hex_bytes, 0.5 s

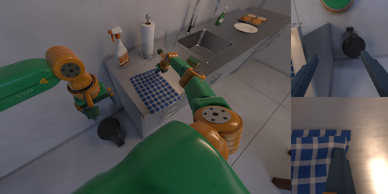R 87 516 551, -21 86 46, 92 2 39, 0. L -157 355 158, 0 100 0, -82 0 -57, 80. Head -35 57. Camera 1445, 0 84 54, 100 0 0

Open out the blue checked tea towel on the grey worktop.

8A370B79884F79C7447D17FB7F8801800800801000800800
